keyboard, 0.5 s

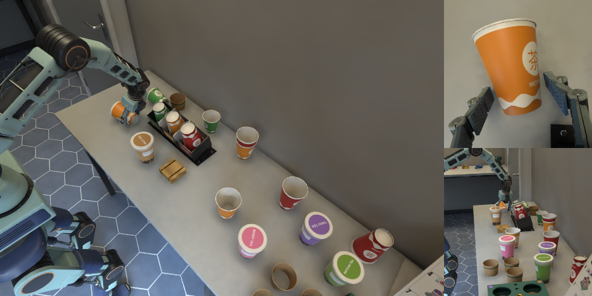R -382 879 880, -35 92 19, 49 0 87, 84. Base. Camera 915, 5 78 63, 100 -6 0

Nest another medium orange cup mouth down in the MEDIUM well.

> d4 f2 s2 i3 j4 x27
